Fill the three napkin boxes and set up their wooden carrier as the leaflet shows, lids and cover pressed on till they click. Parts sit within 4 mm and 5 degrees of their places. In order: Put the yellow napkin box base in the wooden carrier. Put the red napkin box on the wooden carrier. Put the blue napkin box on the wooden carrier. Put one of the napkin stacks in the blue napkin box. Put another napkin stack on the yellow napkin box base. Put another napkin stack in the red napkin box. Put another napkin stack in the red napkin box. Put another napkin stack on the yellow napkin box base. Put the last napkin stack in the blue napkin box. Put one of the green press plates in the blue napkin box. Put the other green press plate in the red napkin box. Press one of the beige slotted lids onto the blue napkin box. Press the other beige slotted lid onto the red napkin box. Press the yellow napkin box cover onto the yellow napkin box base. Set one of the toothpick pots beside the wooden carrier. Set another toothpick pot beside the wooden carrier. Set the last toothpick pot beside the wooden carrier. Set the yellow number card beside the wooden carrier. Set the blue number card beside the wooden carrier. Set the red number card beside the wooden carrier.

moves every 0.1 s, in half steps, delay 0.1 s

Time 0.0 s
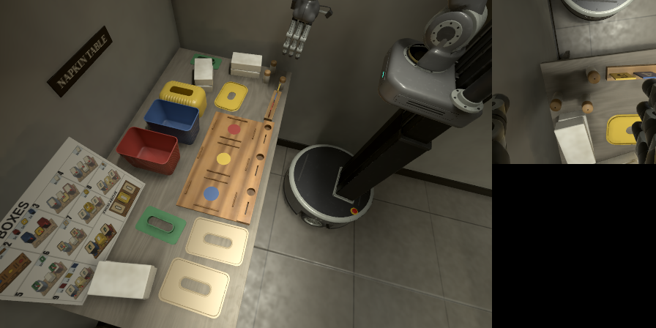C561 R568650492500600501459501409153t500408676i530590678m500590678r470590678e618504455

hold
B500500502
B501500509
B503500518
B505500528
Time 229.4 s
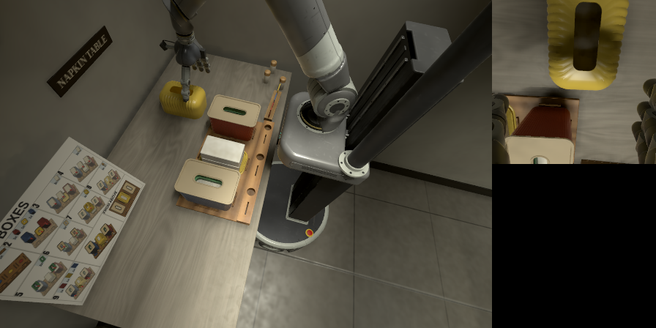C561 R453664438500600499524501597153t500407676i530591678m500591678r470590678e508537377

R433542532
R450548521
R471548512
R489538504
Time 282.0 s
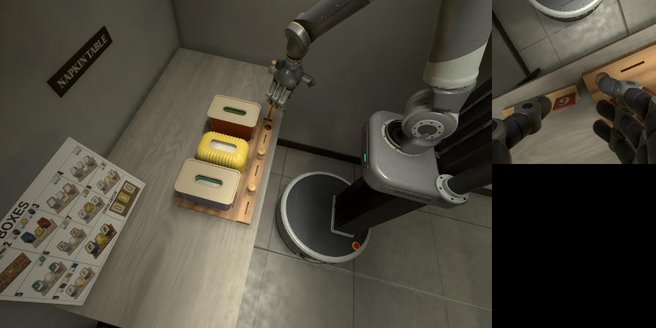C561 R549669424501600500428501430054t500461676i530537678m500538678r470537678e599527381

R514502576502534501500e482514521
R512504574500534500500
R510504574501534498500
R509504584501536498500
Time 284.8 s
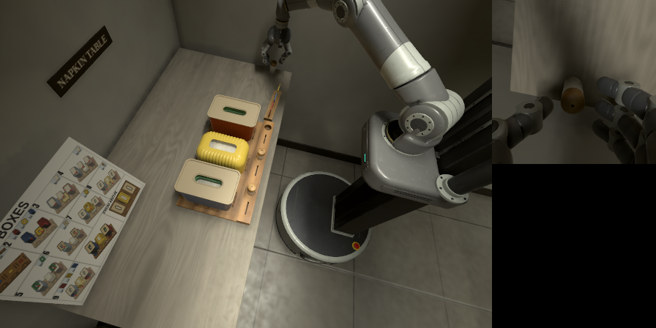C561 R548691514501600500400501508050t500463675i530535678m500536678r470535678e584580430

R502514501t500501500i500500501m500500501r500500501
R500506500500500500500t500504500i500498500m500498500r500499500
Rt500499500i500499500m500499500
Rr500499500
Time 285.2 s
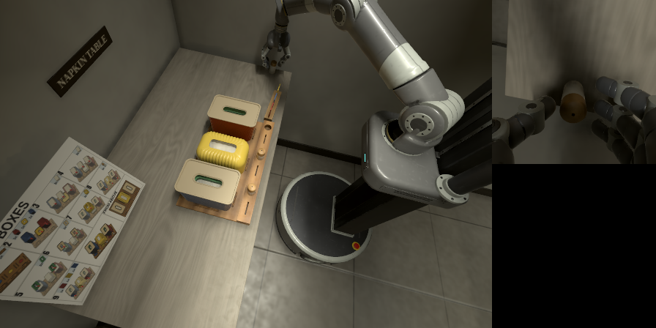C561 R548694514501600500400501508045t500466675i530533678m500534678r470534678e583582431

hold
Rt500503500i500496500m500496500r500497500
Ri500495500m500495500r500495500
Rt500504500i500495500m500495500
Rt500504500i500495500m500495500r500496500
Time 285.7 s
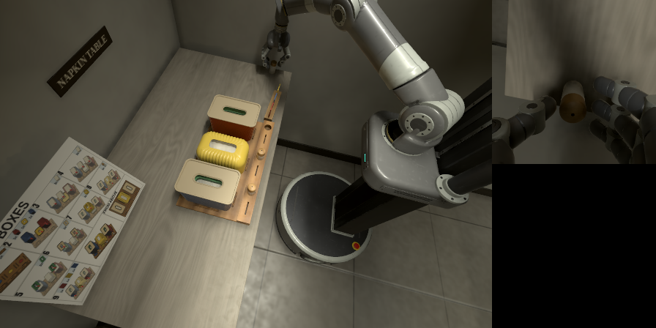C561 R548694514501600500400501508040t500467675i530529678m500530678r470530678e583582431

Rt500504500i500495500m500495500r500496500
Ri500495500m500495500r500496500
Rt500504500i500495500m500495500r500496500
Ri500495500m500495500r500496500
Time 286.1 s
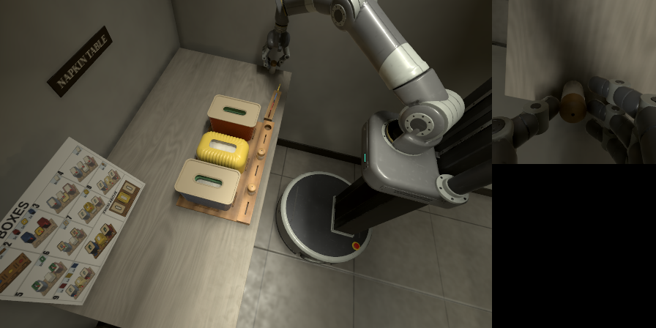C561 R548694514501600500400501508030t500471675i530524678m500525678r470526678e583582431

Rt500499500i500495500m500499500r500496500
Ri500495500r500496500
Ri500495500m500500499r500496500
Rt500499500i500495500r500496500
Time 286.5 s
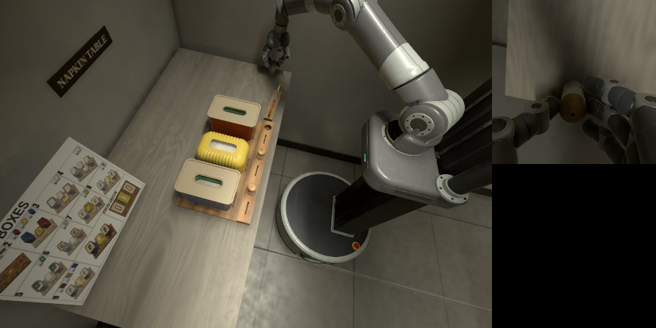C561 R548694514501600500400501508030t500471676i530518678m500524678r470521678e583582431

Ri500495500r500496500
Ri500495500r500496500
Ri500495500r500496500
Ri500495500r500496500
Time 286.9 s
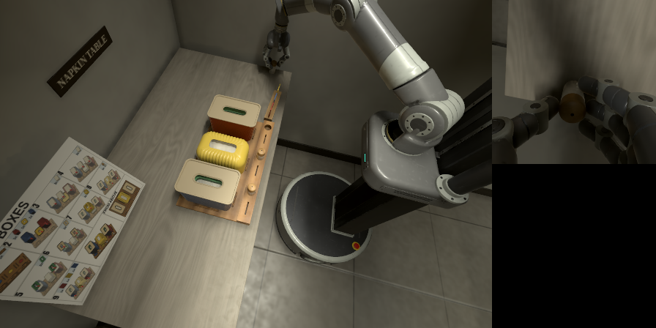C561 R548694514501600500400501508031t500470676i530512678m500524678r470516678e583582431

Ri500496500r500496500
Rr500496500
Rr500496500
Ri500499500r500495500
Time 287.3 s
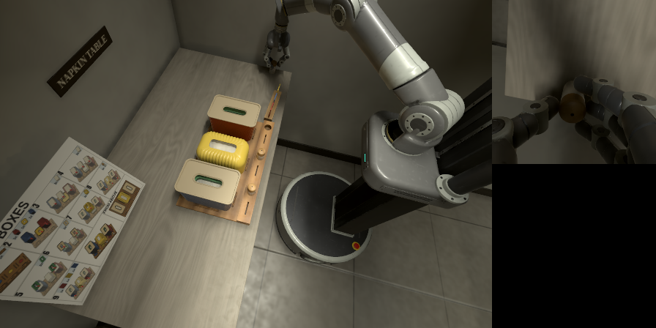C561 R548694514501600500400501508031t500470676i530507678m500524678r470511678e583582431

Rr500501500
Rt500503499i500497499m500498500r500500499
Rt500507498i500496498m500496499r500498498
Rt500509498i500495498
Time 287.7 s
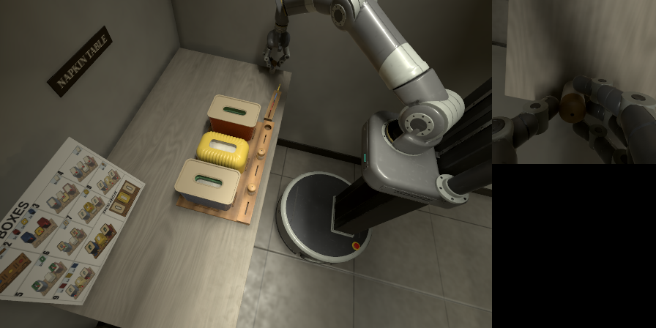C561 R548694514501600500400501508030t500471675i530506678m500524678r470510677e583582431

Ri500497499m500496499
Rt500506499m500494499r500498500
Ri500499500m500492498
R500498500i500499500r500498500
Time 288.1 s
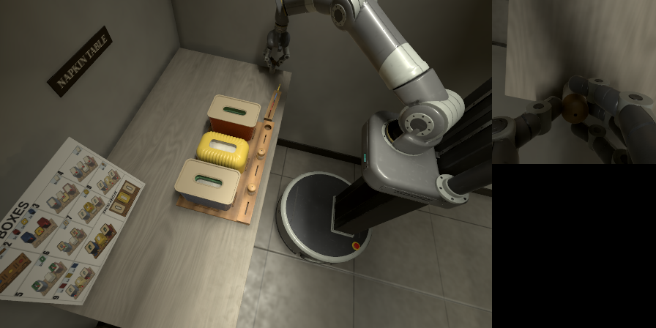C561 R548694514501600500400501508027t500475675i530502676m500525678r470507676e583582431

R500482500i500498500m500491498
R501462498
R501440496500498500500t500505499r500499500e499466483
R502426486500494500500
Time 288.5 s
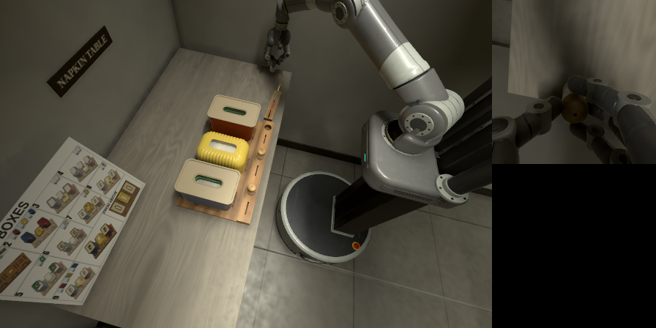C561 R548689514501600500400501507027t500474675i530500676m500525679r470505676e584578429

R502432454498484499500
R506444426498474499500
R508454412500468500500
R506460407500466500500
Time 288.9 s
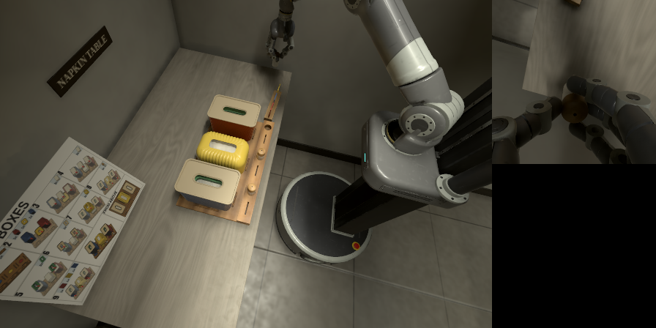C561 R549675502501600501400501493027t500474675i530500676m500524679r470505676e586559418

R508470412498466499500
R505478417497464497500
R505486427498464499500
R501492435498464499500
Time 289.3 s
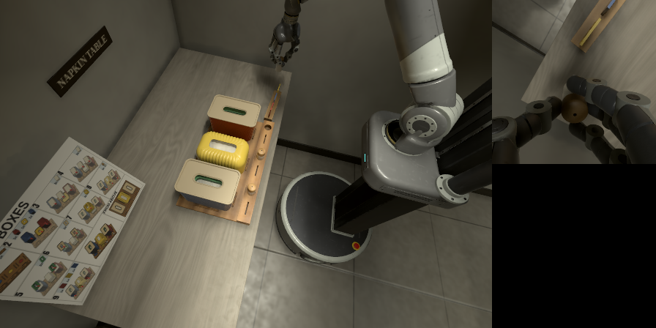C561 R551669483501600501406501466027t500474675i530500676m500524679r470505676e591544407

R501496438498464499500
R501500440498464499500
R503500442498466499500
R502498443498466499500
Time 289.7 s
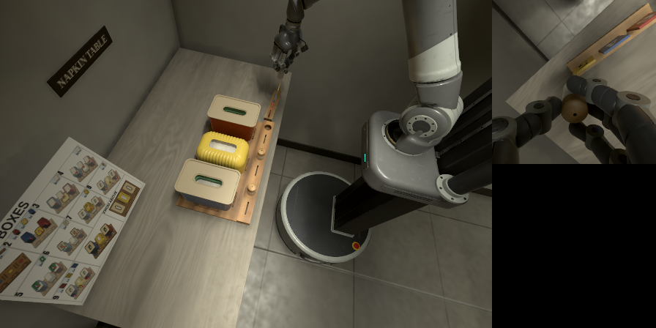C561 R552668469501600501419501442027t500474675i530500676m500524679r470505676e594538401

R503498442500464500500
R501498440500464500500t500506498i500499500m500490497r500499500
R500498442498466499500
R500498442498466499500
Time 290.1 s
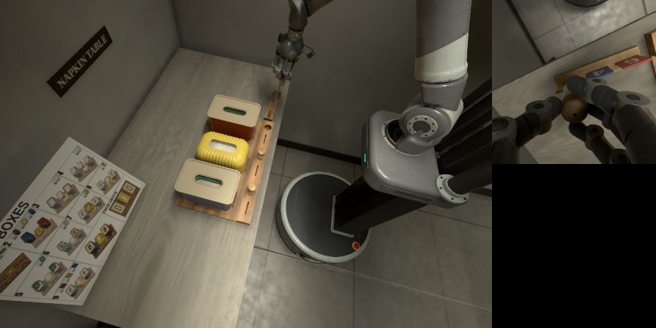C561 R553668456500600502438501422027t500474675i530500676m500524679r470504676e598533395

R500498442500464500500
R501498440500464500500e512482471
R498498438498466499500
R492500432498466499500
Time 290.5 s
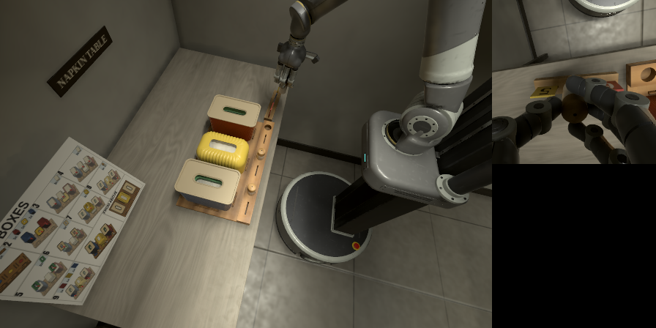C561 R553667443500600502461502408027t500474675i530499676m500524679r470504676e601529389

R483502425498464499500
R476504418498466499500
R467506413500466500500
R461512411499468502500
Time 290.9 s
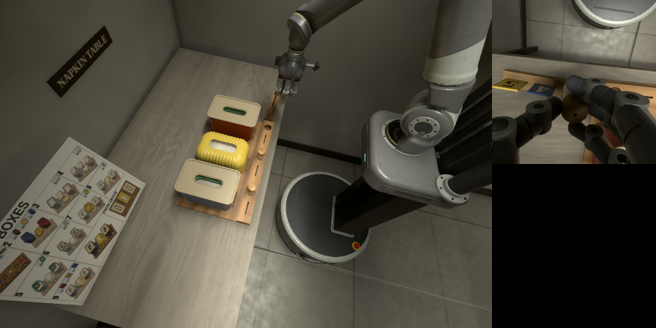C561 R549668425501600501488502401027t500474675i530499676m500524679r470504676e602526383

R453526420494476500500
R450542438493484499500
R461554466494492500500
R478556486496498502500
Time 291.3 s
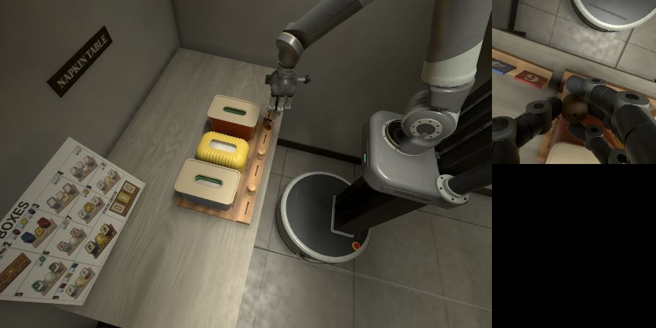C561 R539675409501600499505499400027t500474675i530499676m500524679r470504676e594530384

R493542496
R499528502
R500514500
hold
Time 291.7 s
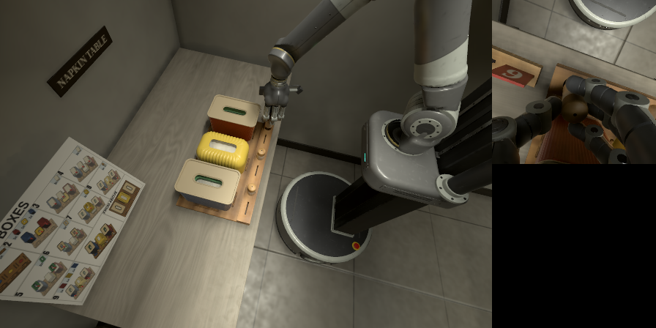C561 R538684408500600497505497400027t500474675i530499676m500524679r470504676e589534387

hold
hold
R502502501
R502506501
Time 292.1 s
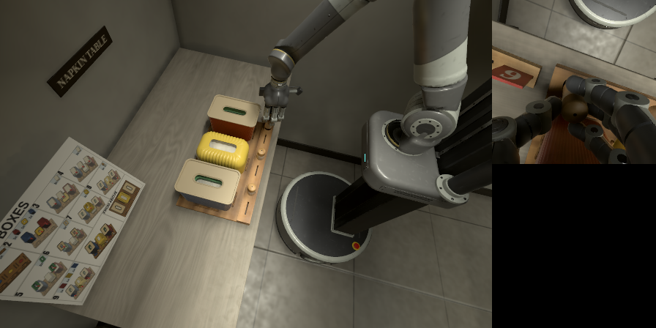C561 R538684408500600497505497400027t500474675i530499676m500524679r470504676e590534387

R502508501
R502508501
R500510500
R500510500
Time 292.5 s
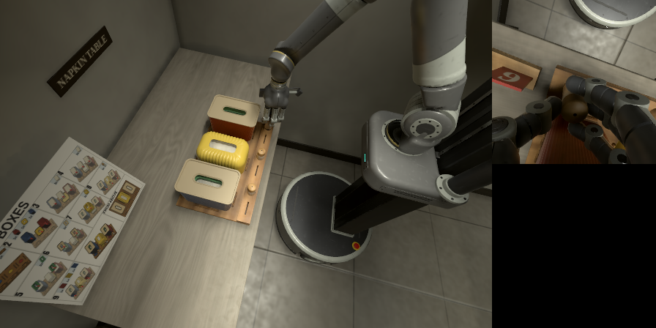C561 R538686409500600497505497400027t500474675i530499676m500524679r470504676e588535388

R500510500
R500512500
R500512500
R500510500
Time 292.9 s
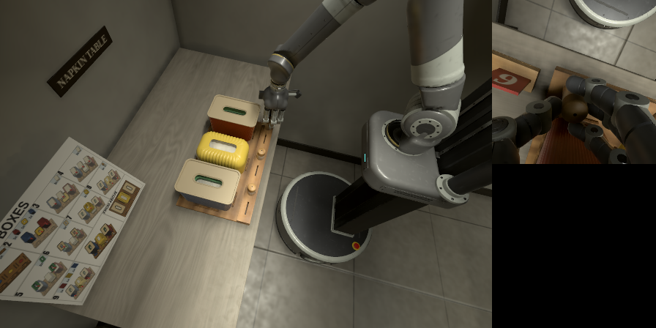C561 R538689409500600497505497400027t500474675i530499676m500524679r470504676e587536389

R500510500
R500510500
R500508500
R500506500
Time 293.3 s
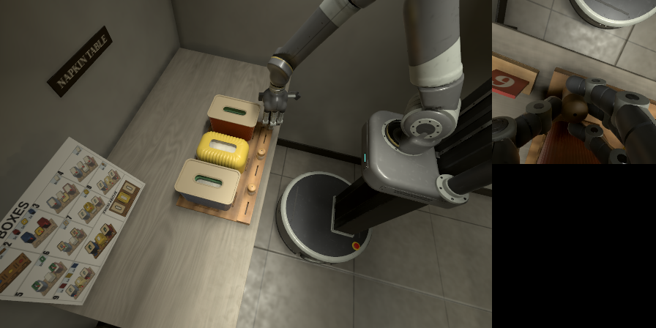C561 R538691409500600497505497400027t500474675i530499676m500524679r470504676e586537390

R501504498
R500500500
hold
hold
hold
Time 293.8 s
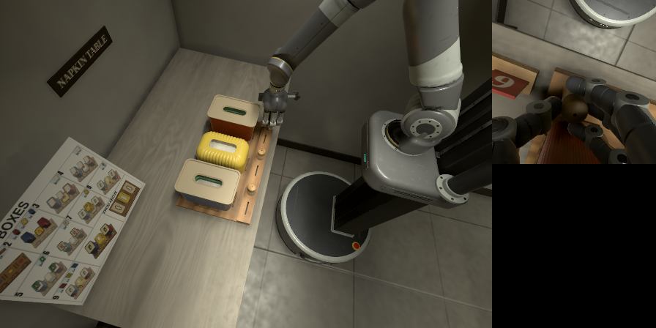C561 R538691409500600497505497400029t500473676i530499676m500526679r470504676e585538390

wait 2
Rt500505499
Rt500502500m500496499
Rt500499500m500501500
Rt500498500i500502500m500502500r500502500
Rt500497500i500504500m500503500r500504500
R501500498t500496500i500505500m500504500r500505500
Rt500491500i500514501m500508500r500516501
Rt500487500i500530501m500511499r500519501
Rt500491500i500527501m500507499r500518501
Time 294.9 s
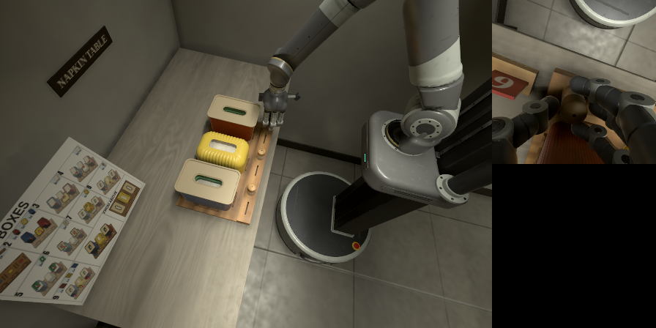C561 R538691408500600497505497400042t500467676i530509677m500532679r470515677e586538390

Rt500497500i500518501m500501500r500516501
Rt500502500i500509501
Rm500498500
hold
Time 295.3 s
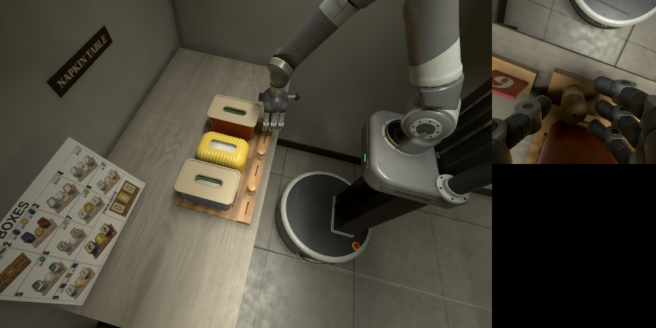C561 R538691408500600497505497400050t500462676i530533678m500535678r470533678e586538390

Ri500501500
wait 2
R500490500
R502474501t500501500i500498500m500498500r500499500
R503456503500502500500i500499500m500499500r500500501
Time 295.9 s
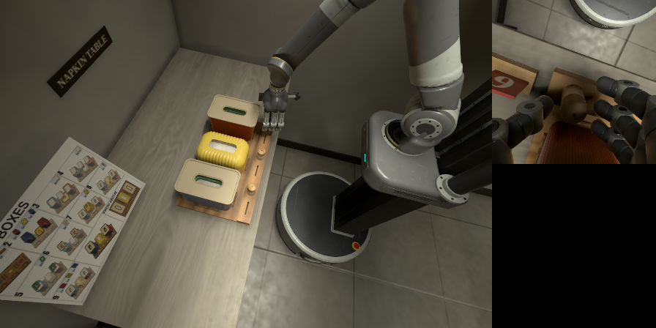C561 R538690409500600497505497400048t500463676i530534678m500535678r470534678e587536389

R508442507500506500500t500504499i500497499m500498499r500498500
R520444517503516500500t500504500i500497500m500497500r500497500
R535456530504528498500t500503500i500498500m500498500r500498500
R541468538504534498500t500500501m500500501
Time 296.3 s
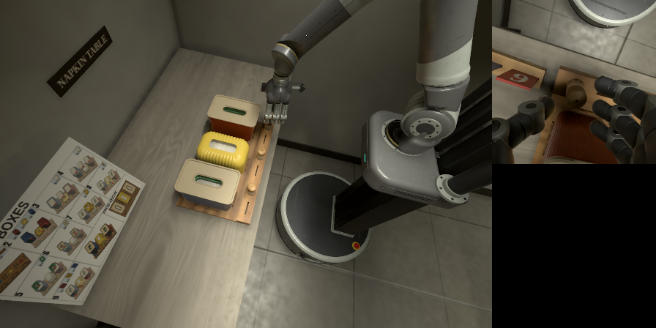C561 R541678411499600499496499400043t500466675i530531678m500532678r470532678e596529384

R537476540503536500500t500504500i500495500m500496500r500495500
R527486536502536501500t500505500m500495500
R515496537500536500500t500505500i500495500m500495500r500495500
R510502538500536500500t500505500i500495500m500495500r500495500
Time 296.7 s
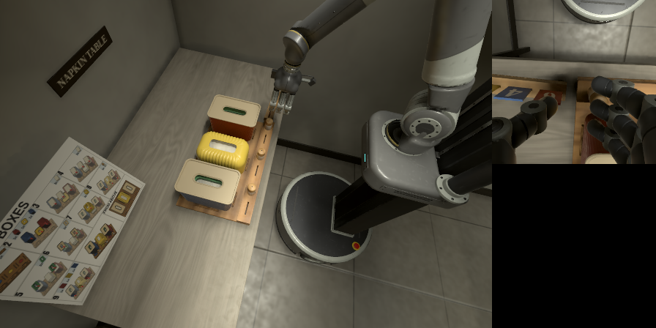C561 R548674420499600501468500405035t500470676i530527678m500528678r470527678e599528384

R508504539500536500500t500505500m500495500r500496500
R507502538499536502500t500503500i500499500m500499500r500499500
R508502536500536503500t500501500i500499500m500499500r500499500
R508502536500536503500t500502500i500499500m500499500r500499500
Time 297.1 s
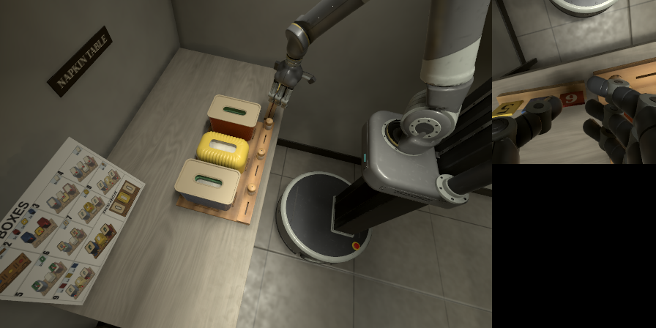C561 R549674428498600500443499418027t500474676i530524678m500524678r470524678e598529387

R507502538499536502500t500501500m500499500
R507502538499536502500t500502500i500499500m500499500
R508502536500536503500t500501500
R508502536500536503500t500500501
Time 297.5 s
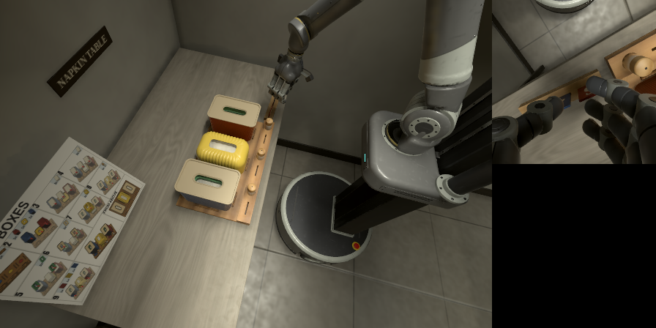C561 R550675437497600500422498437024t500476676i530522678m500523678r470523678e597531390

R510502538500536503500t500499500
R507502538499536502500
R507502538499536502500
R507504535500536503500
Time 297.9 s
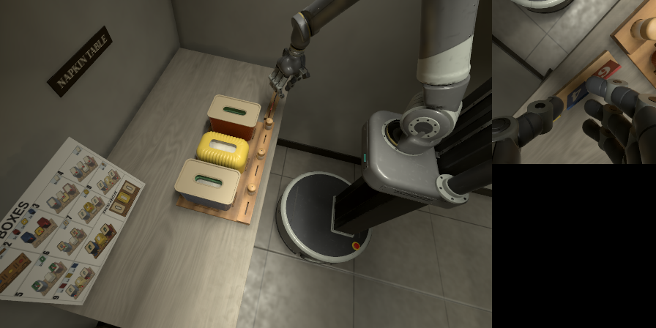C561 R552675446496600501408496462025t500475676i530522678m500523678r470523678e596533392

R507502535502536501500
R505504534499536502500e482512506
R502506534499536502500
R500506534500534503500
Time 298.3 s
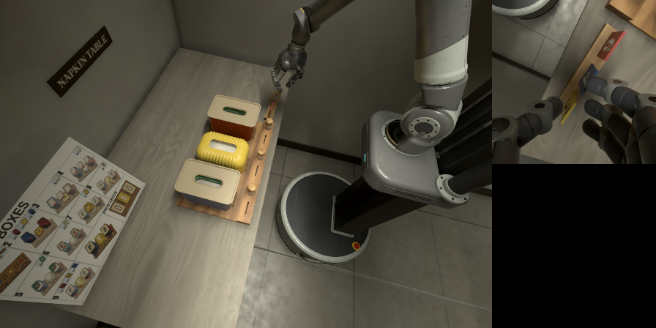C561 R553676454495600501401495489025t500475676i530522678m500523678r470523678e593535394

R499508531500534503500
R497508531499536502500
R494510529499536502500
R495520524499530502500
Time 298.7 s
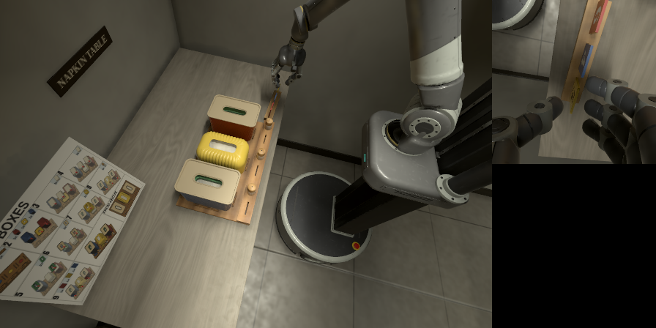C561 R552678461494600502402494517025t500475676i530522678m500523678r470523678e589539397

R498530517499522502500
R498530511500514503500
R499526504
R500514500
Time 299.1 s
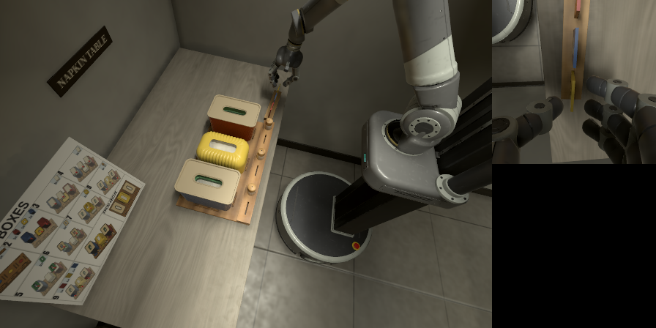C561 R551684465493600502405493532025t500475676i530522678m500523678r470523678e586543401

hold
hold
R500512500t500501500i500499500m500499500r500499500
R501524498
